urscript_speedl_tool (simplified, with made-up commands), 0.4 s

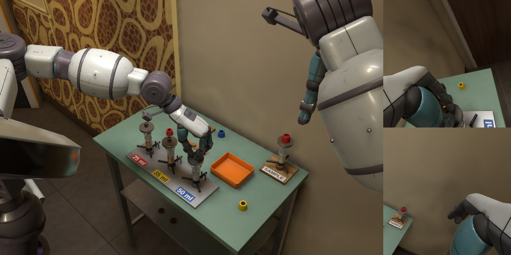R 260 389 550, 0 100 0, 75 0 66, 119, tips 21 -13 152, 30 130 154, 6 130 155. L -7 759 794, 1 100 -2, -96 2 26, 1, tips 23 -47 153, 34 -68 155, 9 -68 153. Base. Camera 934, -1 63 77, 100 2 0

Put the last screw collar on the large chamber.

right: speedl(in_tool([0.000, 0.000, 0.000, 0.00, 0.00, 0.00]), a=5)
right: rq_move(0)
right: set_thumb([0.000, 0.000, 0.000])
right: set_index([0.000, 0.000, 0.000])
right: set_middle([0.000, 0.000, 0.000])
left: speedl(in_tool([-0.006, 0.001, 0.001, -0.01, 0.03, 1.32]), a=5)
left: rq_move(255)
left: set_thumb([0.000, 0.000, 0.000])
left: set_index([0.000, 0.000, 0.000])
left: set_middle([0.000, 0.000, 0.000])
set_base([0.000, 0.000, 0.000])
